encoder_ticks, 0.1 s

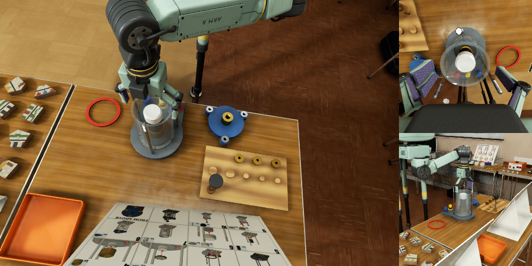R joints -71 108 70 125 65 95 129, 583 24 953, 0 0 -100, -13 -99 0, 119. Torso joints 613. Base. Camera 883 134 1457, -43 4 -90, -8 99 8
1238,3274,2849,3472,2782,3127,3520,119,613,0,0,2048

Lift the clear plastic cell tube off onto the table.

1236,3261,2870,3488,2804,3114,3515,119,613,0,0,2048
